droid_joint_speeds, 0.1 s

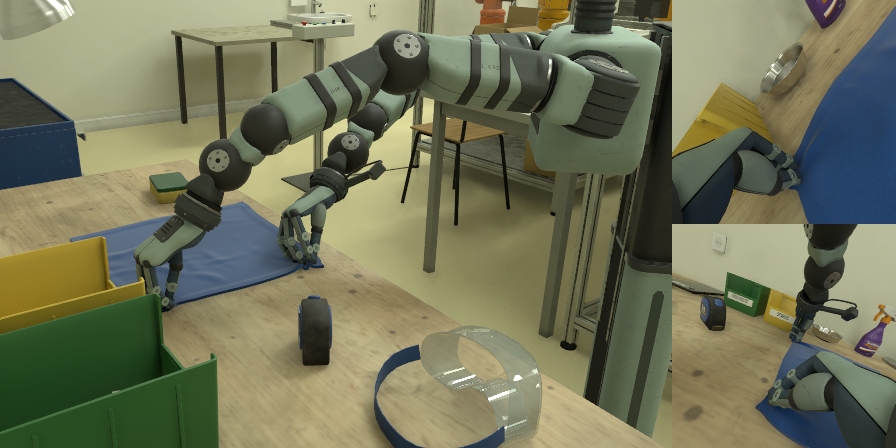R joints 93 -24 60 53 12 -1 -28, 480 331 918, -19 50 -84, 77 61 19, 0, tips 13 35 106, 18 39 104, 5 45 107, -10 53 101. L joints 104 8 -45 53 -21 -19 49, 651 494 915, 0 1 -100, -72 -69 -1, 0, tips 13 -31 105, 18 -44 106, 2 -42 105, -10 -38 102. Torso joints 727. Camera 276 1267 1363, 16 -91 -38, -98 -18 1

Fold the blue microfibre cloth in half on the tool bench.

[0.00, 0.01, 0.04, 0.00, 0.03, 0.00, -0.03, 1.00, 0.000, 0.000, 0.000, 0.000, 0.000, 0.000, 0.000, -0.009, -0.001, 0.000, 0.000, 0.000, 0.01, 0.00, 0.00, -0.01, 0.00, -0.01, 0.00, 1.00, 0.000, 0.000, 0.000, 0.000, 0.000, 0.000, -0.001, 0.011, 0.002, 0.000, 0.000, 0.000, -0.006]
